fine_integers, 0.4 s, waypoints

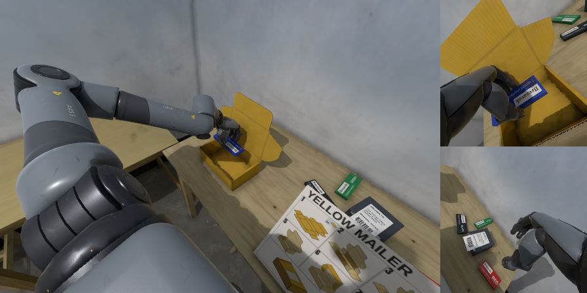R 545 -244 352, 8 2 -100, 97 25 9, 57, tips 17 10 123, 27 83 124, 6 84 125, -16 83 121. L 526 391 153, -1 0 -100, -99 16 1, 43, tips 17 -15 124, 26 -74 125, 6 -75 124, -15 -75 121. Base. Head 43 46. Camera 110 55 673, 51 48 -72, 68 -73 0
54529,-24352,35178,18948,24396,1089,5676,1665,1015,12315,2686,8303,12437,560,8378,12462,-1585,8344,12133,52598,39134,15268,20308,-23866,-106,4279,1719,-1524,12359,2603,-7430,12455,560,-7476,12441,-1507,-7470,12070,0,0,0,7500,7979

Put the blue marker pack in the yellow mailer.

54444,-24312,35188,18878,24356,1156,5663,1675,1056,12314,2721,8314,12439,560,8391,12466,-1614,8354,12135,53280,38402,5268,20715,-23603,14,2830,2117,-5445,11150,2411,-5113,11837,560,-6300,12119,-1507,-6969,11970,1,1,4,7486,7981
